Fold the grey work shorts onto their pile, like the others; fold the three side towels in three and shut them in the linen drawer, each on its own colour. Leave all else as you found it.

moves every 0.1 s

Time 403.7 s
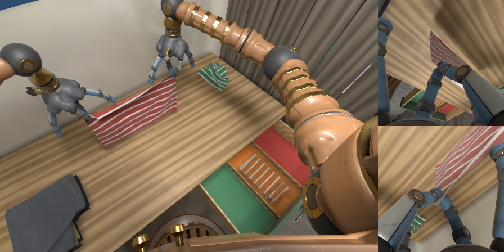C557 R484648417493600495440500580000t500490680i616500677m499509680r385500677e574594362 L402648354511599508440500580000t500509681i616500677m500493682r385500677e336560263 E485557

hold
hold
hold
hold
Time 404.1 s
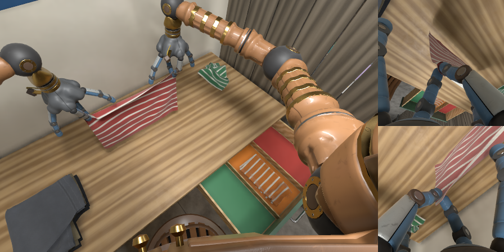C557 R484648417493600495440500580000t500490680i616500677m499509680r385500677e574594362 L402648354511599508440500580000t500509681i616500677m500493682r385500677e336560263 E485557

hold
hold
R502505498501500501500 L501503499
R502511497e501504498 L501509498501500502500e502502505
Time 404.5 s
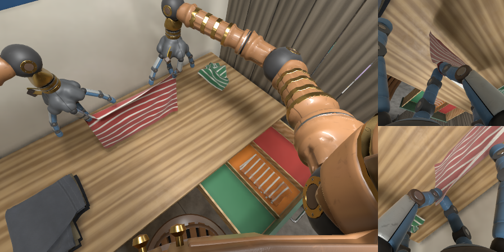C557 R484650417493600495440499580000t500490680i616500677m499509680r385500677e575595362 L402649354511599509440500580000t500509681i616500677m500493682r385500677e336560263 E485557

R503518496502499501500e499501500 L503516496501499504500e503503508
R504522495504499501500e505513495 L505520495501499504500e504507510
R508522491504500501500 L508522493501500504500
R511519488504501501500 L510520489502500504500
